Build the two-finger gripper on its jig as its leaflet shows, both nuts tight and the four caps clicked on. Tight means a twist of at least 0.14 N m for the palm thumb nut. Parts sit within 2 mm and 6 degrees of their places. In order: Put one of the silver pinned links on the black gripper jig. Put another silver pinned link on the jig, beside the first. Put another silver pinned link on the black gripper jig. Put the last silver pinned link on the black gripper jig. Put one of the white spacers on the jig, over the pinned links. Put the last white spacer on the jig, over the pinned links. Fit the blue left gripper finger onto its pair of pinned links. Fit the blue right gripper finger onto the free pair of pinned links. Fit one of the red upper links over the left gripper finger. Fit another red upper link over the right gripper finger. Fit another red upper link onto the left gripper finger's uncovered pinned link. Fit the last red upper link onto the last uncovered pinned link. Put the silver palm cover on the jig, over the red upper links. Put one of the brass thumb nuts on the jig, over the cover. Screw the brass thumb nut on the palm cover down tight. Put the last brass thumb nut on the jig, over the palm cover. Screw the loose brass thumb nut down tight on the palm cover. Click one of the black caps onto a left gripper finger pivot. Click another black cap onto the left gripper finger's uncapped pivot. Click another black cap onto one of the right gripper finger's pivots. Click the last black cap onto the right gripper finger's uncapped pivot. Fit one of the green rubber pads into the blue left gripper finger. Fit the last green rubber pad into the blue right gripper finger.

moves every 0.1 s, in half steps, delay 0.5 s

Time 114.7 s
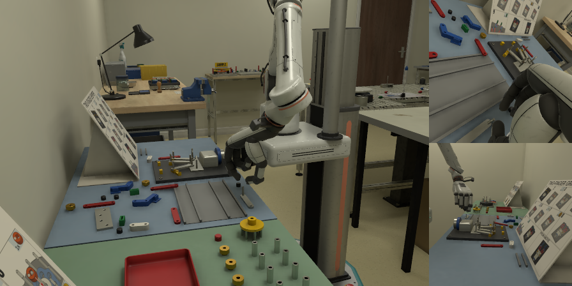C516 R521601498501600502429500570009t524544655i525589657m509561605r486557594l470555584e555467553

hold
R499500503
hold
hold
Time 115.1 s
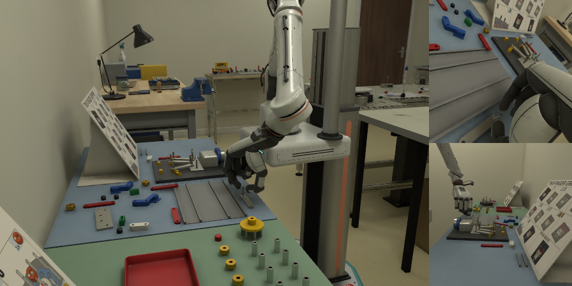C516 R521607498501600502428499570009t524544655i525589657m509561605r486557594l470555584e555469550

Rt500504500i500497500
Rt500507500i500495500
Rt500506500i500495500
Ri501495500
Rt500502500i501495500
Ri501495500
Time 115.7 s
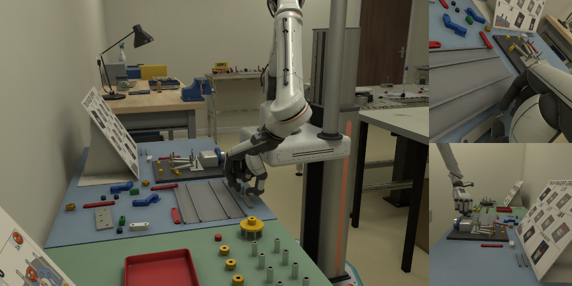C516 R521608498501600502429500570009t524544655i525589657m509561605r486557594l470555584e555470549

Rt500503500i500495500
Rt500504500i500495500
Rt500504500i500494500
Rt500500499i500499499
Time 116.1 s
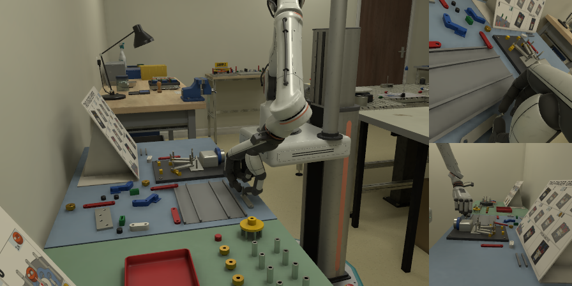C516 R521608498501600502428500570000t524551655i526583657m509561605r486557594l470555584e555470549

Rt501503498i501496497m500501499r500500498l501500499
Rt501507495i502492494m500500496r500500496l501501496
Rt501510495i502490494m500500495r500500496
R501492502m500500495r500500496l501501496
